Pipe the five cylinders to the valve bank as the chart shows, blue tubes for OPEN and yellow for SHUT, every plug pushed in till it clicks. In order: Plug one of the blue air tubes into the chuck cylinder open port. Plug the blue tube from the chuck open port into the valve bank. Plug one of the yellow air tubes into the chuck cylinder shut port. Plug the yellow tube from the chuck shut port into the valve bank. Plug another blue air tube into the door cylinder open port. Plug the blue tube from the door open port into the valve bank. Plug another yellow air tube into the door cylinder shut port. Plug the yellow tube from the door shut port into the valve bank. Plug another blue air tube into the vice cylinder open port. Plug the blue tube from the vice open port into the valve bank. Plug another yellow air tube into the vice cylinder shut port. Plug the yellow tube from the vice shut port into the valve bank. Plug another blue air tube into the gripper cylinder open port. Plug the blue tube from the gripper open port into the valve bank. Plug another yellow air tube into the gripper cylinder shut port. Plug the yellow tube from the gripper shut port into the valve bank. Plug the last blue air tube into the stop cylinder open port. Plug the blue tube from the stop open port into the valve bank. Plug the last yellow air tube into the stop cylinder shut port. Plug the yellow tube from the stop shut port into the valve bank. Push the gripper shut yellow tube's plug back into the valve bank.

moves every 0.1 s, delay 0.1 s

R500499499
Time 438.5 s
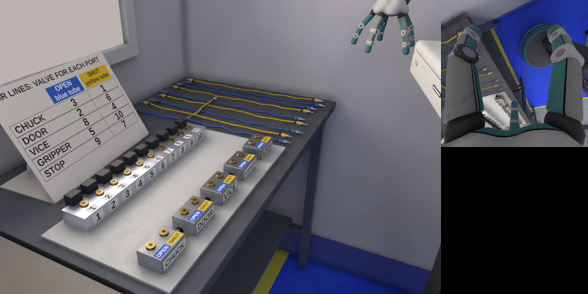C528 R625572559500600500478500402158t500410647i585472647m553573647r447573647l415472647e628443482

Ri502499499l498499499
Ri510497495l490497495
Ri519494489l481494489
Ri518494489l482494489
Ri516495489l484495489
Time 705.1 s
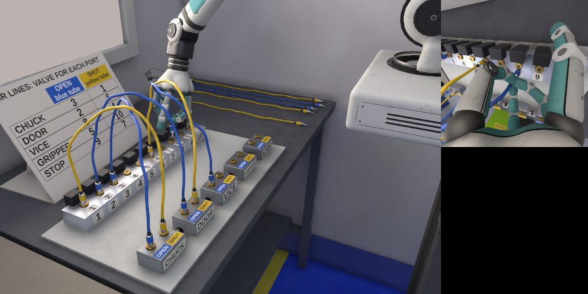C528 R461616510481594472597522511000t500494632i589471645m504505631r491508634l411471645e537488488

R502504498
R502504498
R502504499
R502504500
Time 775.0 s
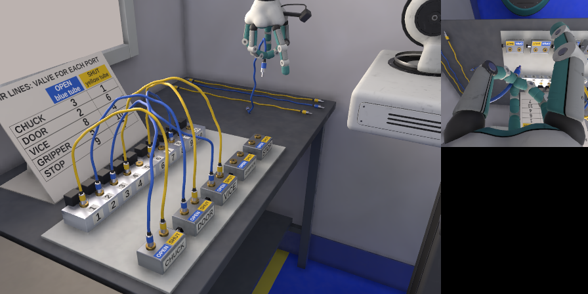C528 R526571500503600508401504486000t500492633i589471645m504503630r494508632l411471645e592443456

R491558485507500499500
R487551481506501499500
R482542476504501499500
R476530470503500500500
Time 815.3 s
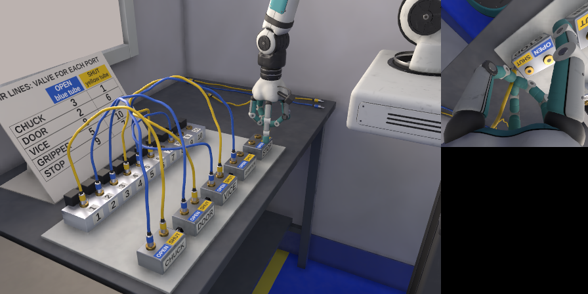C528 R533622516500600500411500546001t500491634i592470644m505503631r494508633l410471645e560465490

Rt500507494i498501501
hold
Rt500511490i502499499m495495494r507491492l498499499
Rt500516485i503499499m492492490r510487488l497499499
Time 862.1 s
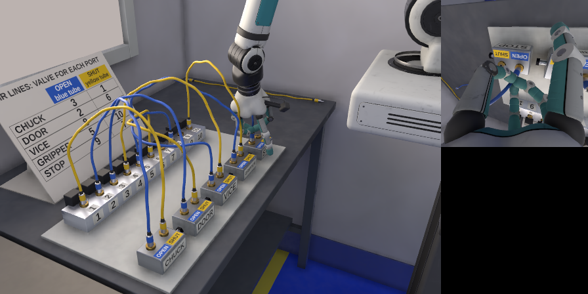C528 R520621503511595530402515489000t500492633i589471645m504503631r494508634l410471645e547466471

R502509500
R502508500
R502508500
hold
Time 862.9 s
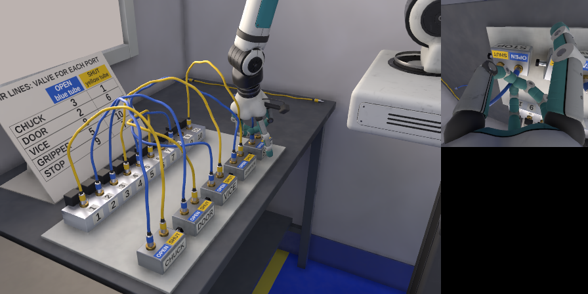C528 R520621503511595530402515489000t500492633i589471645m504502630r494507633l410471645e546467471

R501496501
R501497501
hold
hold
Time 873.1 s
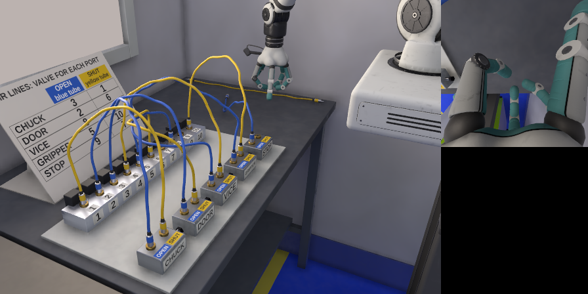C528 R542615575500600500599500514028t500479633i610464631m513517633r487518632l389464631e572477512

hold
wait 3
R500499498
hold
hold
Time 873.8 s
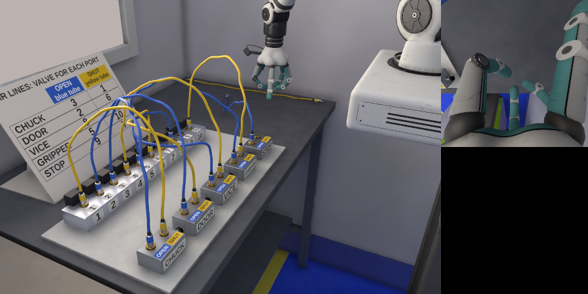C528 R541615575500600500599500514028t500479633i610464631m513517633r487518632l389464631e572477512

hold
B500496500
B500485500
B501470500
B501458500
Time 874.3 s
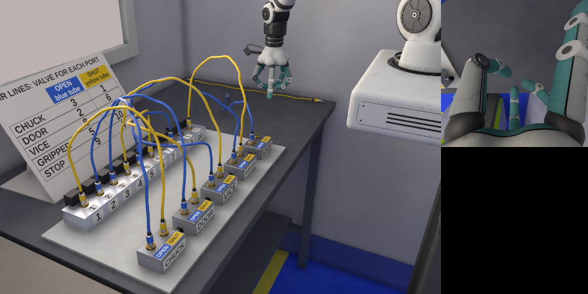C528 R542614576500600500599500514028t500479633i610464631m513517633r487518632l389464631e574477515

B501450500
B501448500
B501452500
B501461500
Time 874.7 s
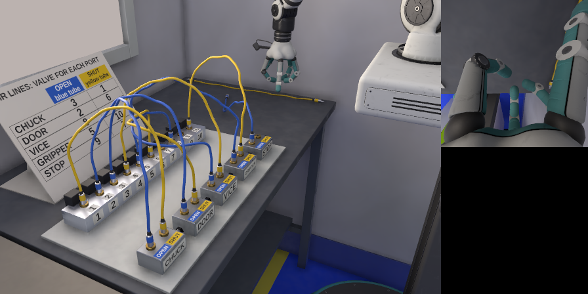C528 R552615596500600500599500514028t500479633i610464631m513517633r487518632l389464631e583477533

B501474500
hold
hold
hold
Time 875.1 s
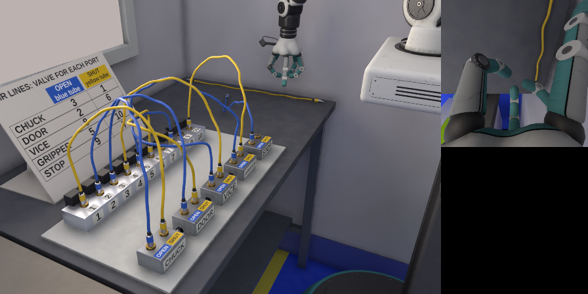C528 R558615607500600500599500514028t500479633i610464631m513517633r487518632l389464631e588477544

hold
hold
hold
hold
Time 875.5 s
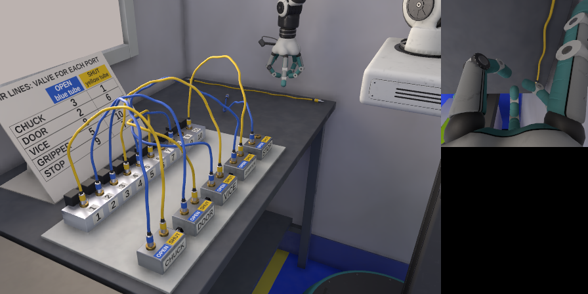C528 R557615606500600500599500514028t500479633i610464631m513517633r487518632l389464631e588477544

hold
R478504504500504500500
R456509510500507500500
R447511513500508500500
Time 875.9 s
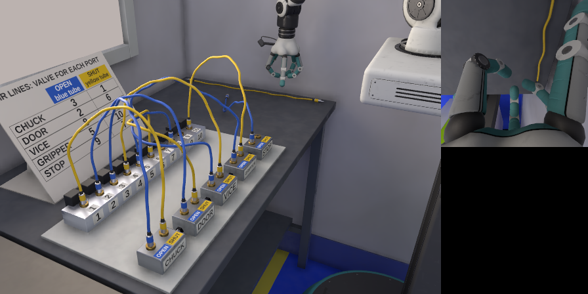C528 R554615607500600500599500511028t500479633i610464631m513517633r487518632l389464631e586479544

R448510513500509500500
R449510512501509501500
R450510512501508501500
R451511511500508501500
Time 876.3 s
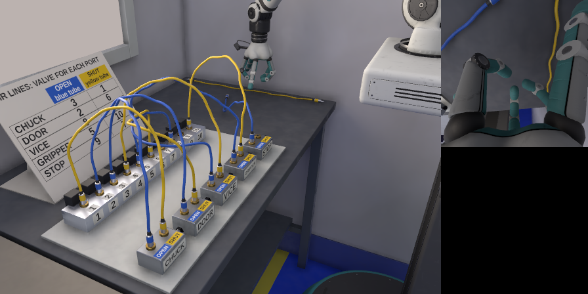C528 R530621613501600500600499498028t500479633i610464631m513517633r487518632l389464631e574494547

R453513511500507501500
R458516510501504501500
R466517508501502501500
R481510504
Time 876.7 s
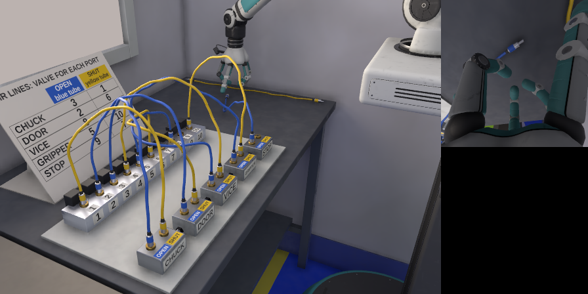C528 R509627618500600499599500488028t500479633i610464631m513517633r487518632l389464631e565515548

R495502502
R500498500
hold
hold
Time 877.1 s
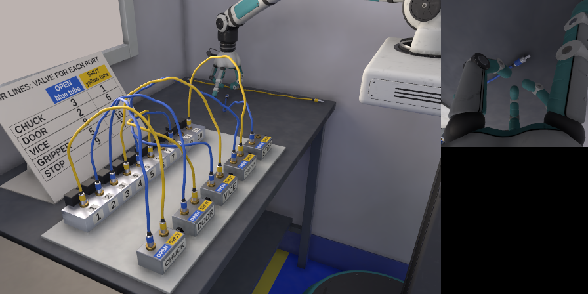C528 R504630619500600500599500487028t500479633i610464631m513517633r487518632l389464631e563524548

hold
R500513497500501500500
R499527494500502499500
R499527494
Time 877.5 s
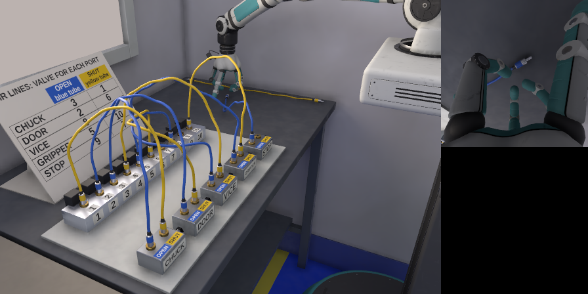C528 R504634619500600500599500486028t500479633i610464631m513517633r487518632l389464631e563525548

R500518496501501500500
R501512498
R501508499
R501504499
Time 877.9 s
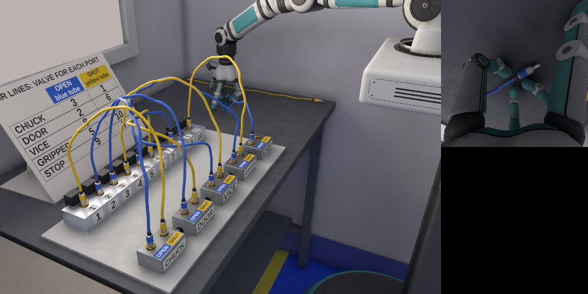C528 R503642618501600500599499485028t500479633i610464631m513517633r487518632l389464631e562533548

R501502499t500499500
hold
hold
Rt500501501i502499498m499499501r501499501
Rt500504501m497497501r503497501
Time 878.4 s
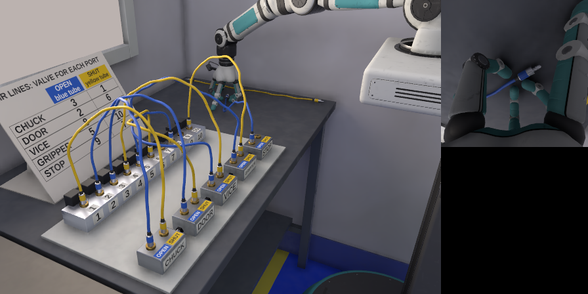C528 R503643618501600500599500485027t500479632i610464631m513517632r487518632l389464631e562535548

hold
Rt500504500m497496500r503496500
Rt500504500m497496500r503496500
Rt500504500m497496500
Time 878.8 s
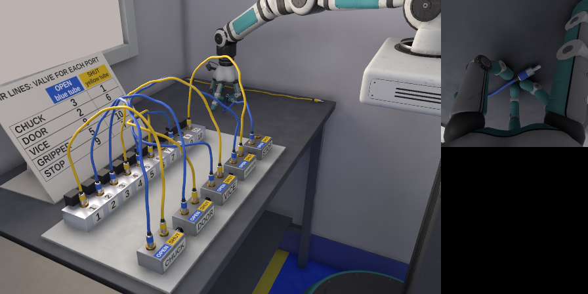C528 R503643618501600500599500485018t500483632i611464631m510514632r490514632l389464631e562535548

Rt500504501m498497501r502497501
Rt500504501m498497501r502497501
Rt500504501m498497501r502497501
Rt500504500m497496500r503496500
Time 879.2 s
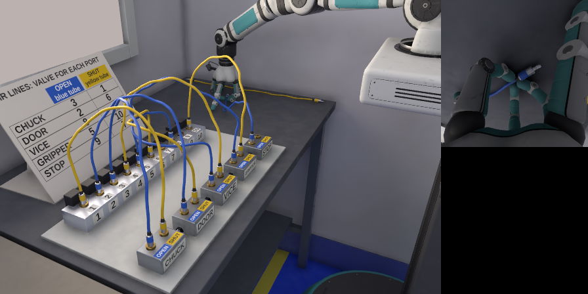C528 R503643618501600500599500485008t500489632i611464631m507509632r492510632l389464631e562535548

Rt500505500m497496500r503496500
Rt500501500m496495501r503495500
Rt500503498m498498498r502498498l499499499
Rt500507495i499500500m495494495r504494495l501500501
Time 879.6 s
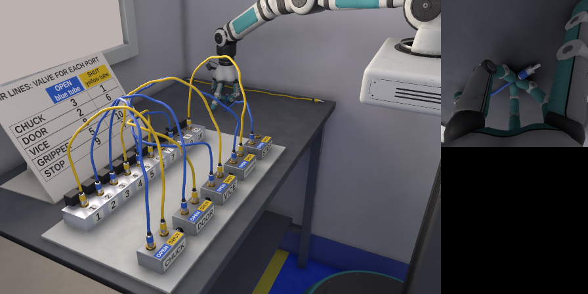C528 R503642618500600501599500485004t500490634i611464631m506508634r493509634l389464631e562535548

Rt500512491i496501503m494492492r507492492l504501504
Ri494502505m493492492l507502506
R502501498i495502504l507502506
R502495498i495502504l506502505
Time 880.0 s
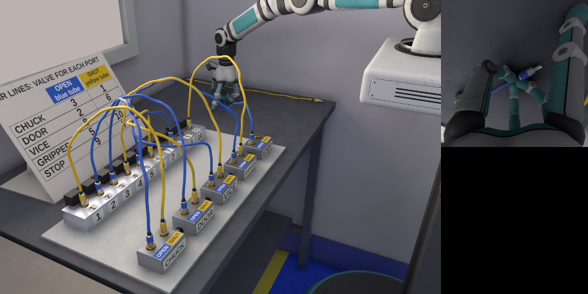C528 R503642618500600501599500485003t500491633i606465635m505507633r493508633l391465633e562535548

R502487498i495502504l508503506
R502477498t500509493m495493493r506493494
R501469499500499500500t500506496i499500500m496495496r504495496
R500466496500495500500t500505496m497495496r504496496l504501503
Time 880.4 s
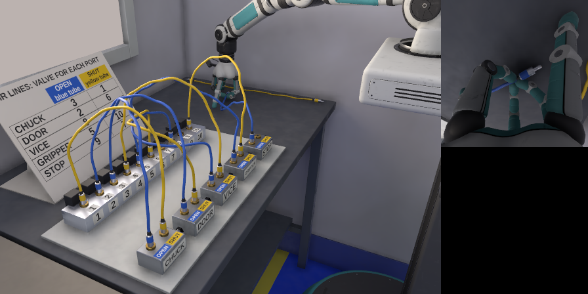C528 R503637617500600501599500485003t500491633i600468640m505507633r493508633l399467639e562528548

R499468491499489500500l505501503
R498473484499480500500r504496496l503501502
R497481477500471500500t500506495r504495496l500500499
R495487472500463500500t500507495m496494495l500501500
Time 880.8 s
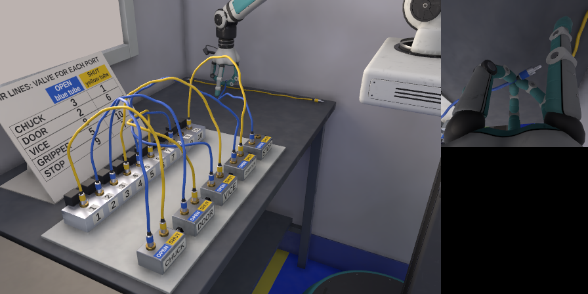C528 R502624614500600500600500503003t500491633i595469643m505508634r493508633l404469642e562514546

R494490469499459499500t500508494m495493494r505494495l502501501
R494492468499457500500t500509493m495493493r506493494l504501502
R495492468500456500500t500510492m494492492r506492493
R495492468500457500500t500511491r507492492l503501501
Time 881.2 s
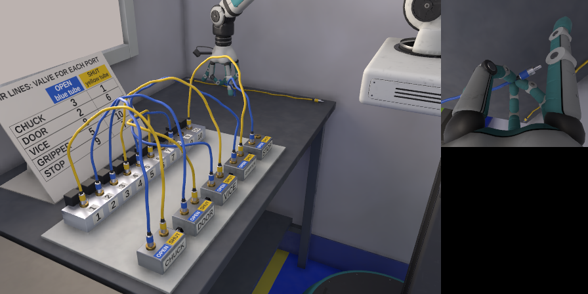C528 R500620601500600500580500560003t500491633i595469643m505508634r493508633l405469643e560502540

R494492468499457500500i505499497m494491492l503501501
R495492469499457500500l503501501
R495492469500457500500
R495492468500457500500
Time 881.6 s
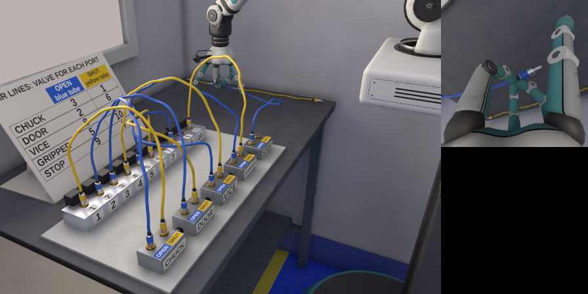C528 R497617587500600500526500597003t500492633i597468642m505508634r493508633l410470644e559493533

R494492468499457499500
R494495467500458498500
R494500465501459497500
R493507460503463495500
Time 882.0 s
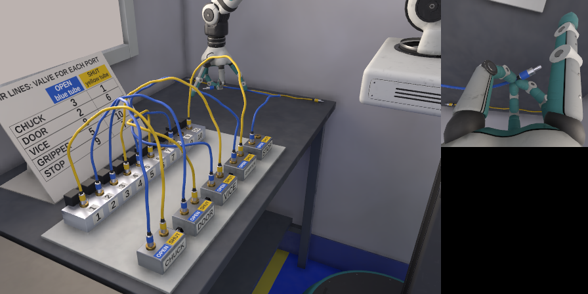C528 R494614572501600501461500592003t500492633i599468640m505508634r493508633l411471645e557486525

R491515456506467492500
R491523453510469491500
R492525454511473492500
R495515471507484495500
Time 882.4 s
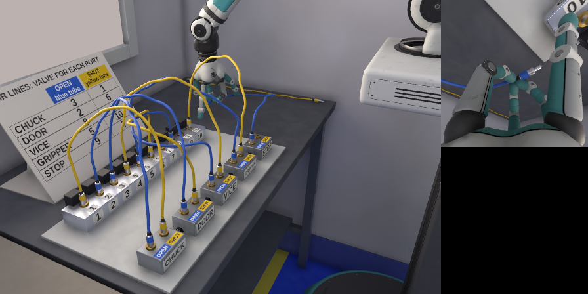C528 R491621554509599513419500559003t500492633i600468640m505508634r493508633l411471645e550487514

R499504490t500509493m495492493r506493494
Rt500506495m497494495r505495496l501501501
R502499501t500505496m497495496r504496496
hold
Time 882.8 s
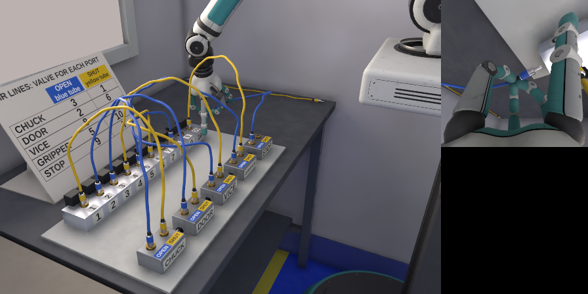C528 R489625546512597521412501547003t500491633i600468640m505508634r493508633l411471645e547489508

hold
hold
hold
R502498502
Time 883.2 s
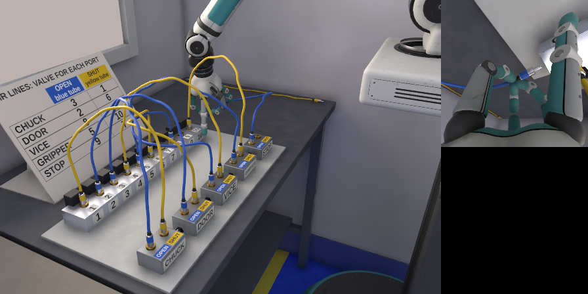C528 R489625546511597520412501547003t500491633i600468640m505508634r493508633l411471645e547489508

hold
hold
R501499501
hold
hold
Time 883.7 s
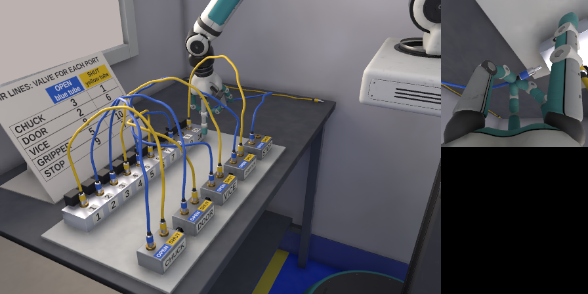C528 R489625547511597520412500547003t500491633i600468640m505508634r493508633l411471645e547489509

R502508500501496499500
R502516500502493498500r504496497l499500499
R502516500t500505497i501499499m498496497r504497497l497499499
R501510500t500504497i502499498l496499498
